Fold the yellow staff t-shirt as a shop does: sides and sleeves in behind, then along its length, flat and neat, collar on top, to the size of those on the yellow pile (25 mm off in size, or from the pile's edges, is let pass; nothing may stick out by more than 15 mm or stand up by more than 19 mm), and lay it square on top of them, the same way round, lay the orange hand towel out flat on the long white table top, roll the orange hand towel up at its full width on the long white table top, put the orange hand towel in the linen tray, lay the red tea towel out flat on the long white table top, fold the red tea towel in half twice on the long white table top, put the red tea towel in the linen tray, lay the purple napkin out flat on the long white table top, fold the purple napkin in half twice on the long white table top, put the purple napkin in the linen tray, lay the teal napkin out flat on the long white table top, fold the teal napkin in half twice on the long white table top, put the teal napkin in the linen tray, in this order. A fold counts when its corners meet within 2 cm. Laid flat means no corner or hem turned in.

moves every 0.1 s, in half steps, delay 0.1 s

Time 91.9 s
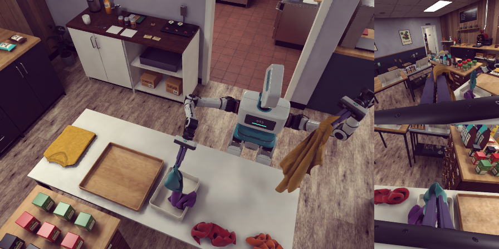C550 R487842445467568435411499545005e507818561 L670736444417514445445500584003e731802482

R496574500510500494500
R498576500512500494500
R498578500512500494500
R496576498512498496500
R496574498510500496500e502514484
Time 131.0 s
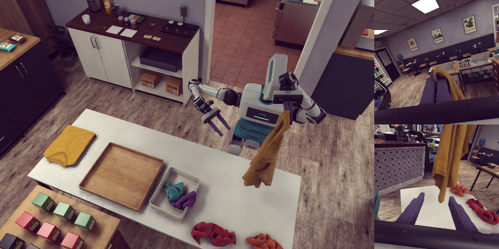C550 R566834506563537432427500432064e515835622 L614722433483510402403518518003e678767485

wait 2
R492508478496504498503 L482508482498500498500
R483516458494510496500 L461518463494502496500
R479520450494514496500 L451524453492504494500
R479520450494514496494 L455522453494504494500
R481518452494514496500 L459518457494502496500
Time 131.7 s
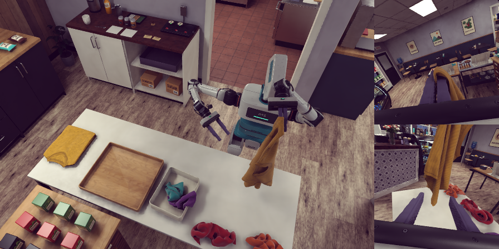C550 R562838496559532425421499438067e513833619 L605727424482507402404522519003e674771482

R479518452494514496492 L457520457492502496500
R479520450492514496500 L453522457492504494500
R479520450492514496500 L455522457494504494500
R479518452494512496500 L457522459494504496500e478514494
R479518454494512496497 L455520459492504496500e478514496
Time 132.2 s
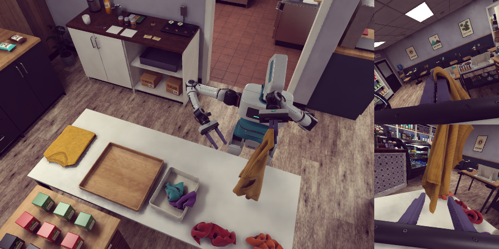C550 R556843483550525417415499448059e509830613 L593733412480502402406528520003e667777480

R479518452494514496500 L453522459492504494500
R479520452492514496500 L455522457494502494500
R481520452492514496500 L457522457494502496500
R483518452494516496500 L461520461492504496500
R511520454494520496500 L476512476
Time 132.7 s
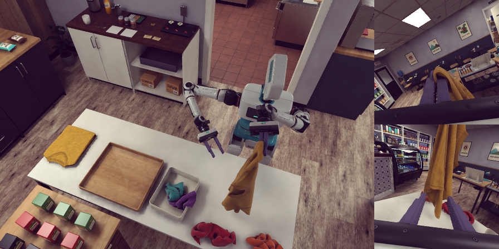C550 R551848469540517410408499460056e505826602 L581739400477497403408534520003e658782480

R541520455492526498503
R555516459492530500500e482480398 L502498502500500500500
R555518461492530500500
R555518459490528498500
R553512459490528498496
